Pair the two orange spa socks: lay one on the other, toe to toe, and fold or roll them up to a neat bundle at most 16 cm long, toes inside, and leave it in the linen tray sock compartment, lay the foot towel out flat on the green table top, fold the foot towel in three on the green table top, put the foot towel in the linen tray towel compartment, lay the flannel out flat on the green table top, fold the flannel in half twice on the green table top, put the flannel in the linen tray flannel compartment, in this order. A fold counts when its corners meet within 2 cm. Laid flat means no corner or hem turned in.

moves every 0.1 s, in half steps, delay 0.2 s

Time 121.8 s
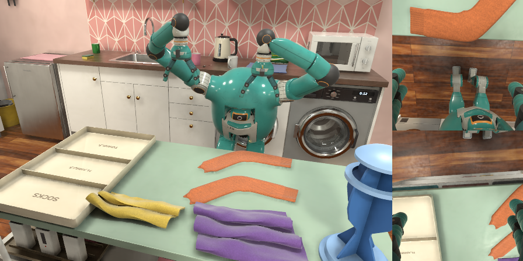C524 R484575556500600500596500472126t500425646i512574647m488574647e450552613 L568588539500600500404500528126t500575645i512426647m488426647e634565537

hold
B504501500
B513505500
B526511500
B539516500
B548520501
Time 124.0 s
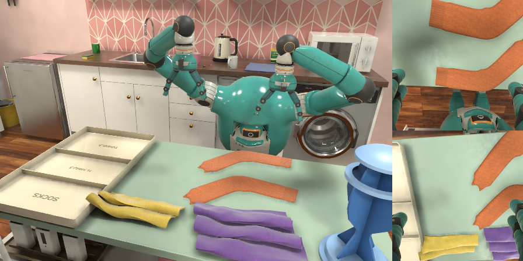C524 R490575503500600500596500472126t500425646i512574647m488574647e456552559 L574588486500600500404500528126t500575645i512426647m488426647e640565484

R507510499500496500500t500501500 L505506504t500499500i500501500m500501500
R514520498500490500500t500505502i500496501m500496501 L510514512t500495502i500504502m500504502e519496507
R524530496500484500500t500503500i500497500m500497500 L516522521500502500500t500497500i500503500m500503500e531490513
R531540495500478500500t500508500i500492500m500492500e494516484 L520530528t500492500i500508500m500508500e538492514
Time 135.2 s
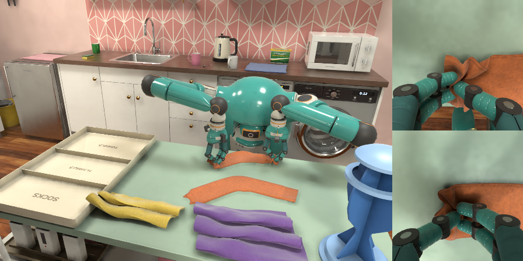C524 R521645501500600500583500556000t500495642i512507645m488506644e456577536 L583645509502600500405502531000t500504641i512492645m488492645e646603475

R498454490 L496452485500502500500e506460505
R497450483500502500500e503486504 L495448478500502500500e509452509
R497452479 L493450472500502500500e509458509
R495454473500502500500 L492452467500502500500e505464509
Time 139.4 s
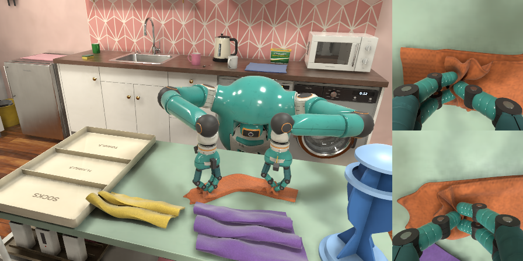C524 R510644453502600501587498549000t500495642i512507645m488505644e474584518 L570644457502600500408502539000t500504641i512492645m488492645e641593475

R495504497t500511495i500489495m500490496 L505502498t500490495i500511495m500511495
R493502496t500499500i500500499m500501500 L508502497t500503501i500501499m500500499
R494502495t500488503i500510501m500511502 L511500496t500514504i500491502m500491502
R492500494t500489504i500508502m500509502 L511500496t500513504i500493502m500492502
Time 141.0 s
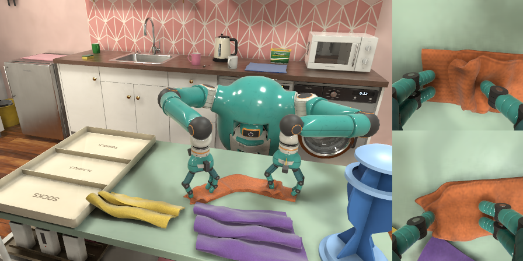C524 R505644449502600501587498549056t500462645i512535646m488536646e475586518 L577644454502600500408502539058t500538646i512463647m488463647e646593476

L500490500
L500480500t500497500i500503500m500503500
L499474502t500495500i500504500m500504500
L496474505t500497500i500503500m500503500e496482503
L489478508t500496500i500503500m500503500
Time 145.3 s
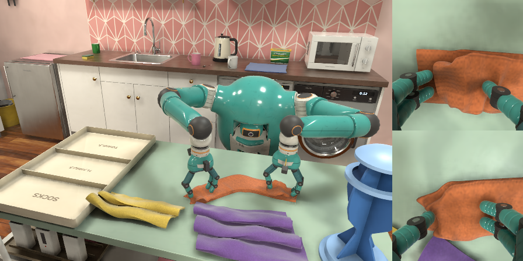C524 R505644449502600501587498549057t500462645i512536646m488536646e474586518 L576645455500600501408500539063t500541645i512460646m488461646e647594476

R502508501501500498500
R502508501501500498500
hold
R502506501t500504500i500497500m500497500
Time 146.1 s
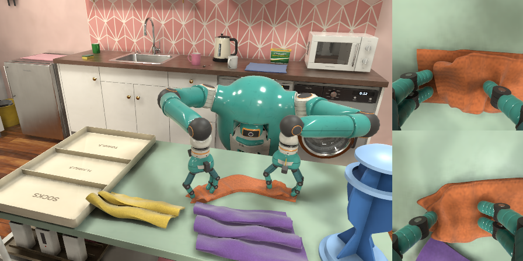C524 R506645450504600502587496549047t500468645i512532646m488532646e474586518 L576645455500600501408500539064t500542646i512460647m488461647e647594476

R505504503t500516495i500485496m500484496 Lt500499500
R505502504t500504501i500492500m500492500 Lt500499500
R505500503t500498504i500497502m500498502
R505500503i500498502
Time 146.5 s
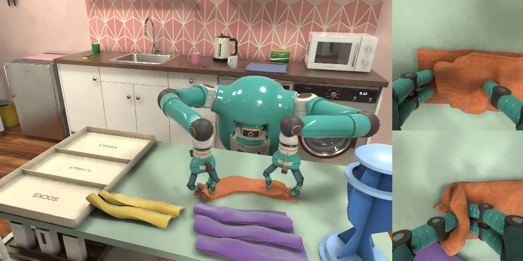C524 R507646451503600502587496549002t500493638i512512642m488511642e474587517 L576645455500600501408500539064t500542646i512460647m488461647e647594476

R507502504t500499502
R507504504t500501501i500498500m500499501
R507504504t500504499i500496499m500496500 Lt500499500
R507504504t500508498i500494499m500494499
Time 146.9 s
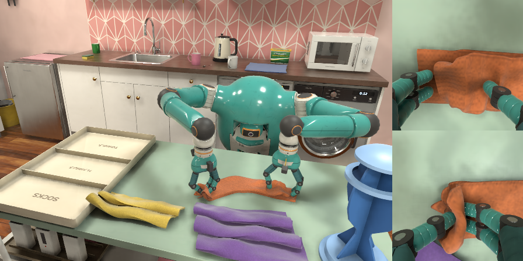C524 R508646451503600502587496549004t500490642i512510644m488510644e474586518 L576645455500600501408500539064t500542646i512460647m488461647e647594476

R507504504t500515493i500488496m500489496
R507504504t500518491i500486494m500487494 Lt500499500
R507504504t500518490i500485493m500486493
R507504504t500518490
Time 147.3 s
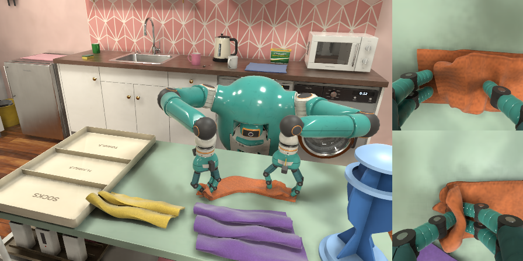C524 R510646452503600502587496549000t500491642i512508644m488508644e474586518 L576645455500600501408500539064t500541646i512460647m488461647e647594476

Rm500486494
hold
hold
R502496501500502500500
R504484502500506500500
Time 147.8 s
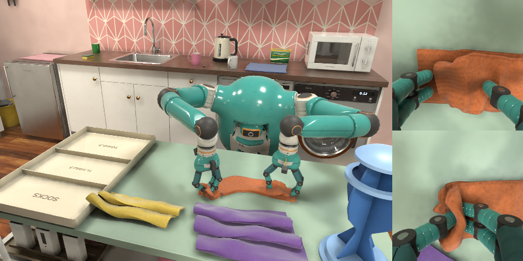C524 R511646452503600502587496549000t500492642i512508644m488508644e474586518 L576645455500600501408500539063t500541646i512460647m488461647e647594476

R506468501500510500500
R511456501499514502500
R517454502499514502500
R522452504499516502500m500485493
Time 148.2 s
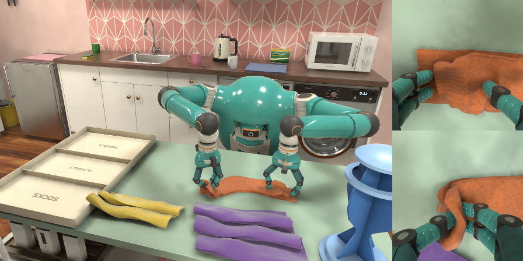C524 R511641453503600502590496544000t500492642i512508644m488508644e475584518 L576645455500600501408500539063t500541646i512460647m488461647e647594476

R529456505501516503500
R534458508501516503500
R540466509499518502500i500485493
R542470509499518502500
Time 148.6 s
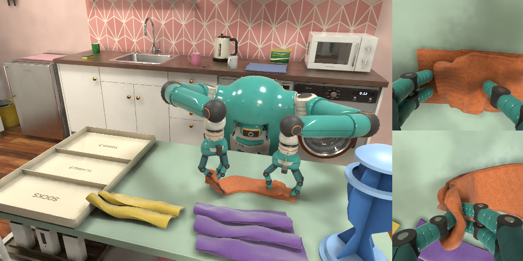C524 R517631454502600501594498533000t500492642i512508644m488508644e478579518 L576645455500600501408500539063t500541646i512460647m488461647e647594476

R543476508499516502500t500518490e526478497
R541482507500514500500
R537488507500510500500
R526494506500508500500
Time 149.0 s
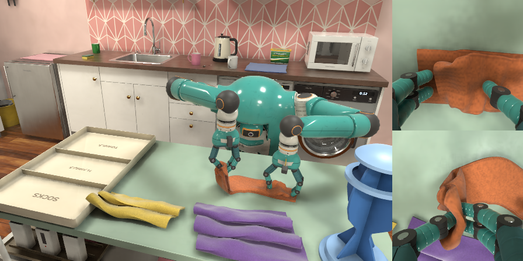C524 R526625456500600500598500521000t500492642i512508644m488508644e483574517 L576645455500600501408500539063t500541646i512460647m488461647e647594476

R514496503 Lt500499499
hold
R500500500
hold
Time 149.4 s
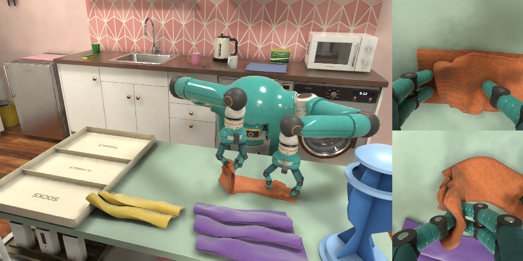C524 R531624457500600500599500516000t500492642i512508644m488508644e486572517 L576645455500600501408500539063t500540645i512460647m488461647e647594476

hold
Lt500500501
hold
R502500501 L500498500
R508502502500502500500 L500492500
R516504503500506500500 L502484501t500501500
R524504505500510500500 L503476499
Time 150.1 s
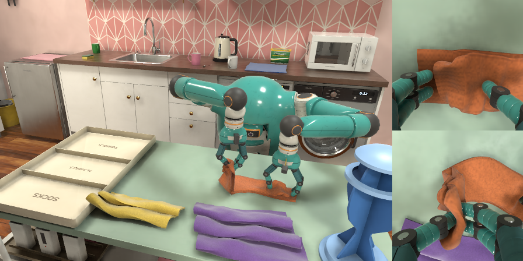C524 R531624457501600500599499516000t500492642i512508644m488508644e486572517 L576645455500600501408500539063t500540646i512460647m488461647e647594476

R532506507500512500500 L504470497
R537508507500512500500 L506468496
R538512505500514500500 L508468497
R539516506499516497500 L510468494
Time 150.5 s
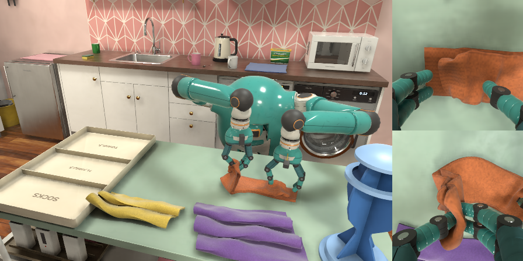C524 R537625458500600500600500509000t500492642i512508644m488508644e489572516 L576639454500600501408500539063t500541646i512460647m488461647e647592477

R539520508499514497500 L513470491
R534524508501514498500 L519472489
R532530507501516498500 L522474486
R529532505500514500500 L527476482e513482509
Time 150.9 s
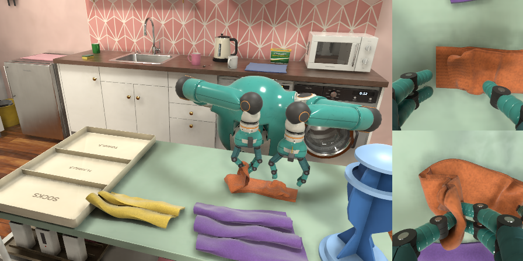C524 R545629459501600500600499498000t500492642i512508644m488508644e492573514 L579632453500600501408500539063t500541646i512460647m488461647e648589477

R522530504500514500500e512506495 L528478480
R518528504499514497500 L528482483e514492507
R514526503499510497500 L526486484
R508526502500508500500 L520494487
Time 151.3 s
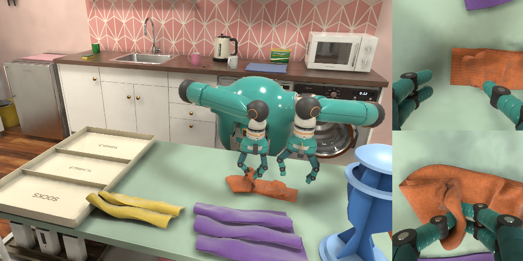C524 R550635461502600500599498487000t500492642i512508644m488508644e495575513 L585627449500600501408500539063t500541646i512460647m488461647e650585479

R506510501 L511490492
R502506501500502500500 L505498498
R500502500
hold
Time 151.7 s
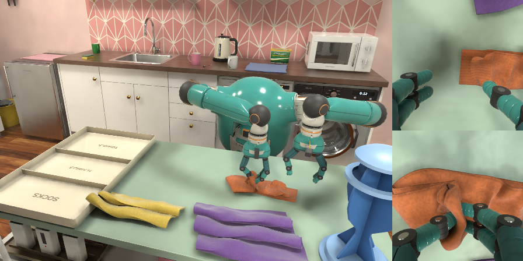C524 R552639461502600499598498482000t500492642i512508644m488508644e496577512 L588625447500600501408500539063t500541646i512460647m488461647e653585480

L500500500
R497502501
R494506504
R491510505
R489512504
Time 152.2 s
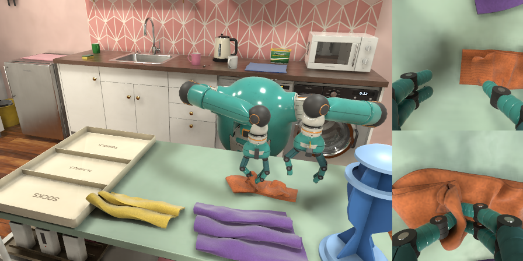C524 R552639461502600499598497482000t500492642i512508644m488508644e496577512 L589625447500600501408500539063t500541645i512460647m488461647e653585480

R489510504t500517491i500486494m500486494
R489506504t500509496i500493497m500493497
R488502503t500494502i500506501m500505501
R488502503t500488503i500511502m500511502
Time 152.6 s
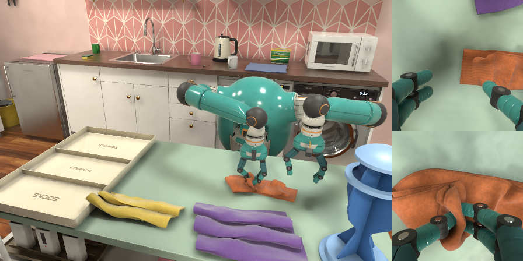C524 R550642462503600499598497482000t500493642i512508644m488508644e493578512 L589625447500600501408500539063t500541646i512460647m488461647e653585480

R490502502t500486503i500512502m500512502
R490502502t500486502i500513501m500514501
R488500501t500493501i500506501m500507501
R488500501t500490500i500510500m500510500
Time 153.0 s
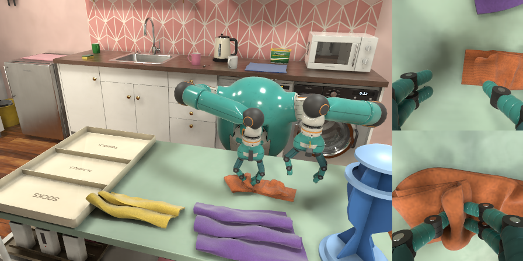C524 R548642463503600499598497482017t500482645i512517646m488516646e491578513 L589625447500600501408500539063t500541645i512460647m488461647e653585480

R488502501t500493500i500506500m500505500
R490502502t500488500i500511500m500510500e494494504
R493502501t500492500m500508500
R496500500
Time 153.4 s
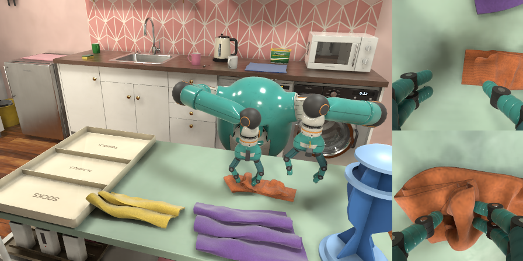C524 R545642463502600499598497482039t500471646i512527647m488527647e489578514 L589625447500600501408500539063t500541645i512460647m488461647e653585480

hold
hold
hold
hold
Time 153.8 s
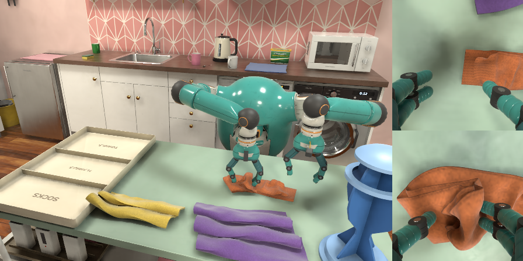C524 R544642463502600499598497482054t500464645i512535647m488535647e488577514 L589626447500600501408500539063t500541646i512460647m488461647e653585480

R502494501
R502486501
R503476499
R503470499
R502464501500496500500
R499460502500488500500
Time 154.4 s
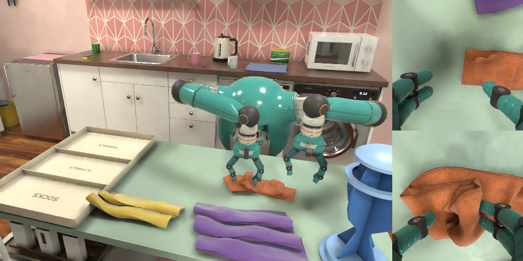C524 R544640463502600499598497482055t500463645i512535647m488535647e489576514 L589625447500600501408500539063t500541645i512460647m488461647e653585480

R489454504500476500500
R477454506500466500500t500497500i500503500m500503500 Lt500499500i500501500m500501500
R466460510500462500500 L498502499
R461468516502460501500t500497500i500504500m500504500 L496504500
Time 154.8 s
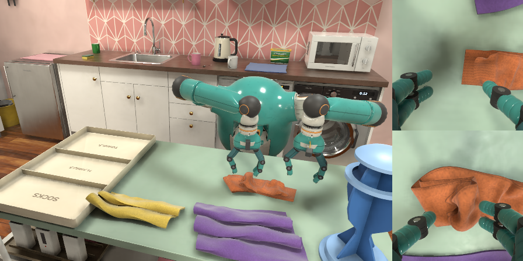C524 R544631463503600499600497491055t500463645i512535647m488535647e489573516 L589625447500600501408500539063t500541645i512460647m488461647e653585480

R461476516502460501500t500496500i500505500m500505500 L492508503t500495500i500504500m500504500
R459482516500460500500 L491512505t500497500m500503500
R457486515500460500500t500494500i500506500m500506500 L490514506t500495499i500504499m500504499
R457488515500460500500t500496500i500504500m500504500 L490514506t500487498i500510499m500510499
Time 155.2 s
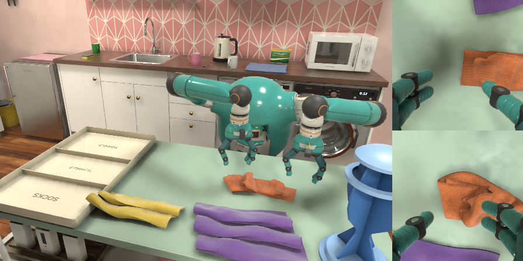C524 R536623466502600501598497521062t500460645i512539647m488539647e482571519 L588626447500600501408500539060t500539646i512462647m488462647e652585480

R457488515500460500500t500493500i500507500m500507500 L489514508499500497500t500498500i500502500m500502500
R453488515502460501500t500496500i500504500m500504500 L488516507t500491499i500508499m500507499
R448490515502462501500t500492500i500508500m500507500 L486516506t500501501i500501501m500501501
R447492517500462500500t500496500i500504500m500504500 L488514505t500495500i500504500m500504500
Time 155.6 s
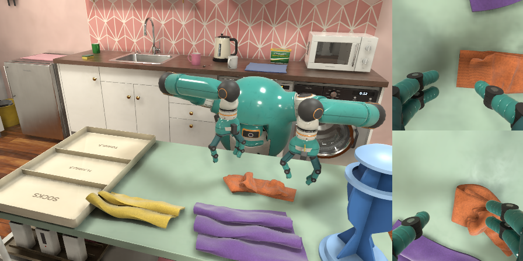C524 R527620469503600501587497549074t500454646i512545647m488545647e474571523 L586629448501600500408501539044t500530644i512469646m488469646e651586479

R451494518500462500500t500493500i500507500m500507500e464498527 L488514507t500500501i500501501m500502501
R454496517500466500500t500497500i500503500m500503500 L488514507t500496499i500504499m500503499
R458496513500472500500t500495500i500506500m500506500 L488512505t500489497i500509498m500508498
R464498509502476501500t500498500i500502500m500503500 L490512506t500499500i500501500m500501500
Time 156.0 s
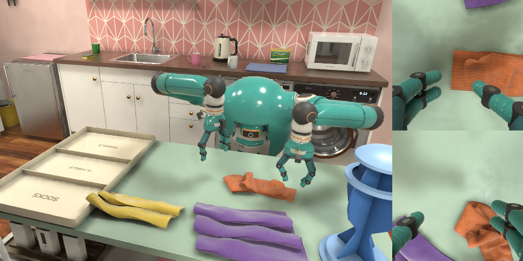C524 R516619473502600502569497572088t500447646i512552647m488552647e467572528 L583633450502600500408501539038t500527645i512472647m488472646e650587478

R474498507500482500500t500496500i500504500m500504500 L493508505t500497500i500503500m500503500
R481500506500488500500 L496506503t500505502i500498501m500499501
hold
R497500501500498500500 L500502500499500497500m500499501
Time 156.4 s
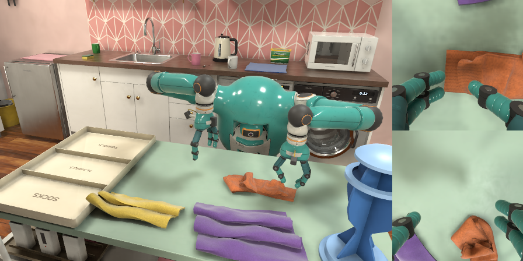C524 R508618475502600502555497584096t500443646i512556647m488556647e461573532 L581635451502600500408501539030t500523644i512476646m488476646e648588478

hold
L500500500500500500500
L500500500t500499500
L500508500t500496499i500503499m500503499
